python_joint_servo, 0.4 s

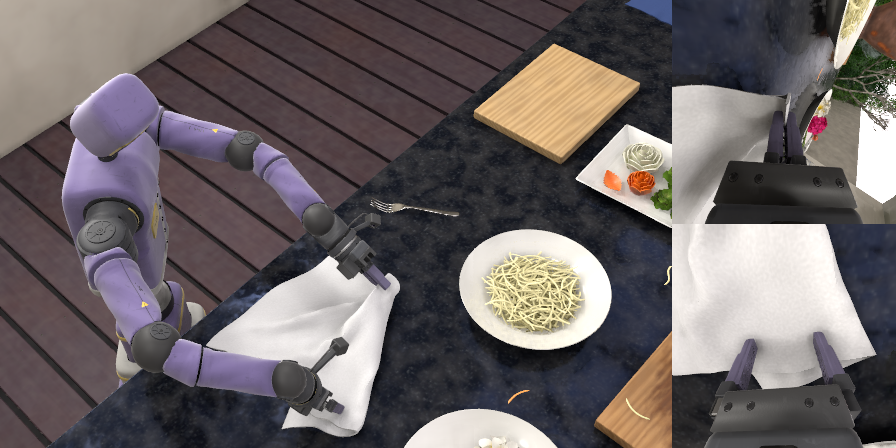R joints 95 68 -112 68 -58 57 -63, 408 -355 16, 27 31 -91, 77 -64 0, 65. L joints 83 -5 -95 49 54 -30 128, 533 -139 68, 65 -49 -57, 46 -35 82, 2. Torso joints 396. Camera 503 -1168 1440, -3 66 -75, 100 -3 -6
right.servo_j([1.658, 1.190, -1.959, 1.178, -1.020, 0.996, -1.092])
right.gripper.move(0.065)
left.servo_j([1.451, -0.095, -1.650, 0.853, 0.936, -0.528, 2.226])
left.gripper.move(0.002)
torso.move(0.396)

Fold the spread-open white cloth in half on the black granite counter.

right.servo_j([1.646, 1.169, -1.956, 1.142, -1.015, 0.997, -1.109])
right.gripper.move(0.068)
left.servo_j([1.452, -0.097, -1.650, 0.849, 0.939, -0.527, 2.223])
left.gripper.move(0.001)
